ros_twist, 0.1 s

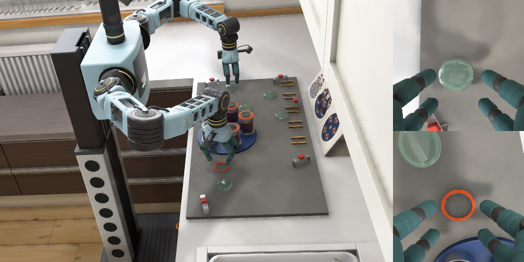R 379 -227 61, 0 0 -100, -93 38 0, 46, tips 19 -31 131, 19 31 131, -19 31 131, -19 -31 131. L 418 275 64, 0 0 -100, 14 -99 0, 47, tips 18 32 131, 19 -32 131, -19 -32 131, -19 31 131. Base. Camera 456 -1433 1064, -10 80 -59, 99 5 -9

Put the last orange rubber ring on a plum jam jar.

right_twist: {linear: {x: 0.000, y: 0.000, z: -0.058}, angular: {x: 0.00, y: 0.00, z: 0.00}}
right_gripper: {position: 0.046}
right_thumb: {thumb_x: 0.000, thumb_y: 0.000, thumb_z: 0.000}
right_index: {index_x: 0.000, index_y: 0.000, index_z: 0.000}
right_middle: {middle_x: 0.000, middle_y: 0.000, middle_z: 0.000}
right_ring: {ring_x: 0.000, ring_y: 0.000, ring_z: 0.000}
left_twist: {linear: {x: 0.000, y: 0.000, z: 0.000}, angular: {x: 0.00, y: 0.00, z: 0.00}}
left_gripper: {position: 0.048}
left_thumb: {thumb_x: 0.000, thumb_y: 0.000, thumb_z: 0.000}
left_index: {index_x: 0.000, index_y: 0.000, index_z: 0.000}
left_middle: {middle_x: 0.000, middle_y: 0.000, middle_z: 0.000}
left_ring: {ring_x: 0.000, ring_y: 0.000, ring_z: 0.000}
cmd_vel: {linear: {x: 0.000, y: 0.000}, angular: {z: 0.00}}
